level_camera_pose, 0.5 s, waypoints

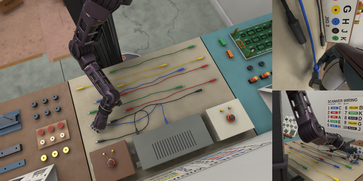R -254 953 176, -69 72 -7, 10 0 -100, 2, tips 15 27 90, 15 48 92, 6 37 57, -8 35 50, -18 34 45. Base. Camera 965, -5 93 36, 100 5 0
R437738294431572493510500400002t500500500i500500500m500500500r500500500l500500500 B500500500

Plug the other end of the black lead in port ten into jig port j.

R436740294431572493510500400000t500502499i501497498l500500499
